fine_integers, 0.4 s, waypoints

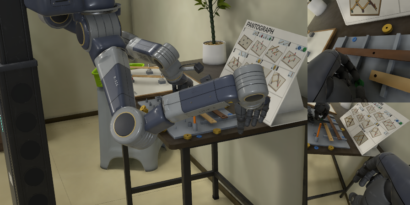R 354 -473 128, 6 30 -95, 70 66 26, 20, tips 15 30 124, 21 64 126, 4 64 125, -12 65 122, -28 67 109. L 442 -16 28, 1 1 -100, -78 -63 -1, 4, tips 18 -33 106, 19 -60 108, 6 -44 70, -10 -40 62, -21 -39 56. Base. Camera -366 -1489 629, 40 86 -33, 90 -44 -6
35427,-47257,12847,-11735,-28084,-4756,1954,1505,2963,12432,2099,6406,12553,404,6429,12550,-1245,6481,12178,-2770,6726,10894,44194,-1605,2786,-28238,13494,-38,408,1821,-3266,10574,1850,-5992,10763,615,-4355,7011,-969,-3994,6236,-2084,-3933,5647,0,0,0

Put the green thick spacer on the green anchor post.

35413,-47241,12852,-11737,-28087,-4750,1954,1497,2878,12393,2098,6378,12530,406,6496,12509,-1248,6529,12180,-2762,6740,10886,44183,4189,7713,-28467,12982,-47,0,1849,-3538,10433,1911,-5625,10599,616,-4357,6608,-971,-3996,5968,-2101,-3987,5384,0,-1,0
